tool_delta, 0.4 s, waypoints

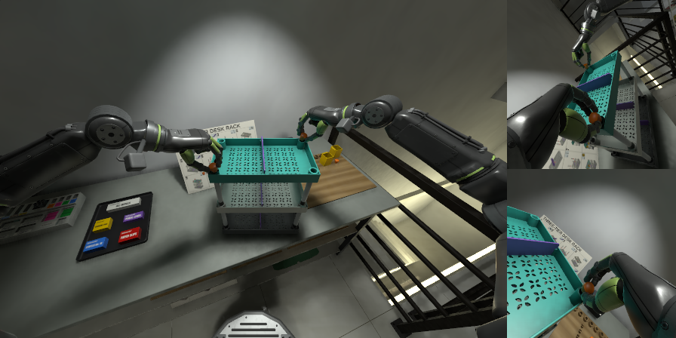R 175 310 503, -27 92 29, -56 -40 72, 17, tips 15 29 124, 24 61 126, 7 62 125, -10 43 56, -22 42 51. L -117 311 347, 26 95 16, -84 30 -46, 16, tips 17 -33 124, 23 -64 125, 6 -65 125, -10 -43 56, -22 -41 51. Base. Head 0 43. Camera 689, 0 68 73, 100 0 0

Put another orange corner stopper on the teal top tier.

R501494502500500500485t500510498i499495498m499496499r500500500l500500500 L499506503500500500485t501488496i499507498m500505498r500500500l500500500 B500500500 E501500
